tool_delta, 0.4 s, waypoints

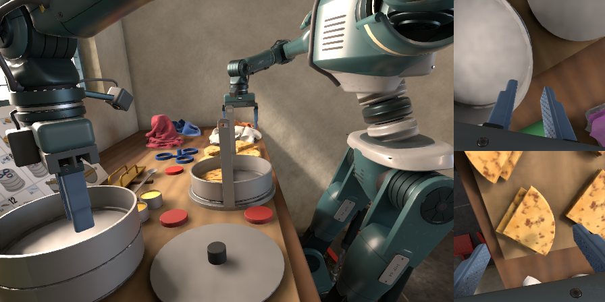R 41 190 983, 0 100 0, -100 0 4, 100. L -194 154 291, 0 100 0, 67 1 -75, 30. Base. Camera 306, -2 28 96, 100 6 0

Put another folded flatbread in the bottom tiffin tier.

R493497516500499500500 L500500500500501499500 B500500500
